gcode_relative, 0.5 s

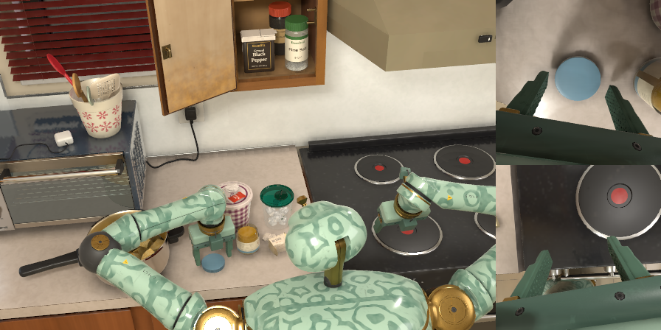R 417 -214 130, 47 6 -88, 12 -99 0, 73. L 463 248 35, 13 4 -99, 26 -97 0, 75. Camera -713 206 1175, 81 -4 -59, -8 -100 -4

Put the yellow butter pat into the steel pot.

T2 G91 G1 X-1.9 Y-0.9 Z7.1 A0.2 B0.4 C0.0 S75.3
